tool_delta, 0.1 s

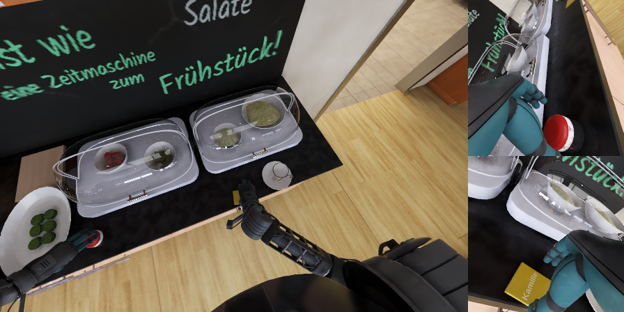R 39 709 107, 0 100 1, -12 -1 99, 71, tips 16 8 126, 21 92 127, 4 95 126, -12 95 122. L -558 669 -81, -19 95 23, -67 5 -74, 88, tips 15 4 124, 21 -98 126, 4 -98 125, -12 -99 122. Base. Head -21 67. Camera 764, 0 92 39, 100 0 0

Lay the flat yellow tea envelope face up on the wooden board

R502502509500500500495t500497499i500504499m500499500r500500500 L502498510500500500501t500500500i500500499m500501500r500500500 B500500500
